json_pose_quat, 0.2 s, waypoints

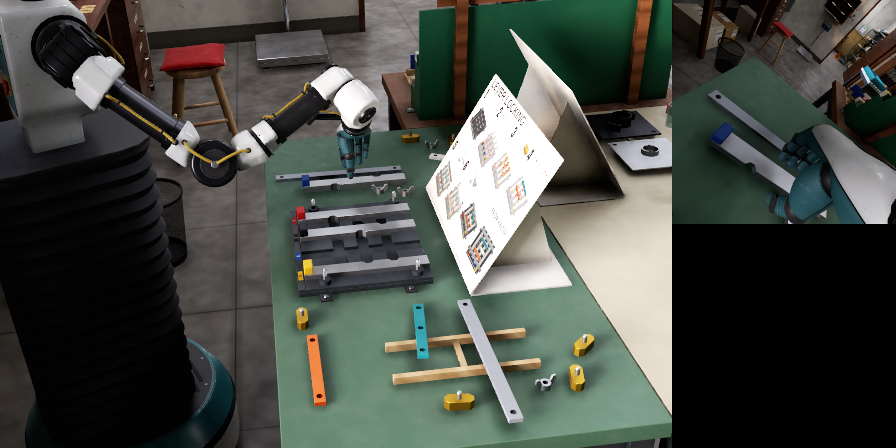R 548 -307 60, 0 0 -100, 39 92 0, 40, tips 15 19 124, 21 74 125, 4 75 125, -13 76 122, -28 77 109. Base. Camera -228 -1739 877, 39 77 -51, 87 -48 -5
{"arm": {"position": [0.548, -0.307, 0.060], "rotation": [0.002, 0.200, 0.980, 0.000], "gripper": 0.040, "thumb": [0.015, 0.019, 0.124], "index": [0.021, 0.074, 0.125], "middle": [0.004, 0.075, 0.125], "ring": [-0.013, 0.076, 0.122], "little": [-0.028, 0.077, 0.109]}, "base": [0.000, 0.000, 0.000]}

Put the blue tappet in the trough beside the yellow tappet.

{"arm": {"position": [0.558, -0.292, 0.060], "rotation": [0.002, 0.203, 0.979, -0.001], "gripper": 0.042, "thumb": [0.015, 0.018, 0.125]}}
